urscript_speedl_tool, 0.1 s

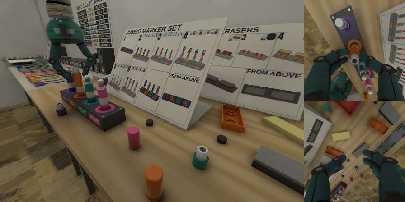R 313 -39 168, 1 100 0, 2 0 -100, 39, tips 0 -29 145, 12 28 146, -12 28 146. L -245 84 402, 1 100 0, 90 0 43, 31, tips 0 25 146, 12 -24 146, -12 -23 147. Base. Head 40 25. Camera 203, 0 42 91, 100 0 0

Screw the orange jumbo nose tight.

speedl(in_tool([0.000, 0.000, 0.000, 0.00, 0.00, 0.00]), a=5) # right
rq_move(175) # right
set_thumb([0.000, 0.000, 0.000]) # right
set_index([0.000, 0.000, 0.000]) # right
set_middle([0.000, 0.000, 0.000]) # right
speedl(in_tool([0.005, -0.001, -0.002, -0.01, 0.00, -2.12]), a=5) # left
rq_move(191) # left
set_thumb([0.000, 0.000, 0.000]) # left
set_index([0.000, 0.000, 0.000]) # left
set_middle([0.000, 0.000, 0.000]) # left
set_base([0.000, 0.000, 0.00])
set_head([0.00, 0.00])
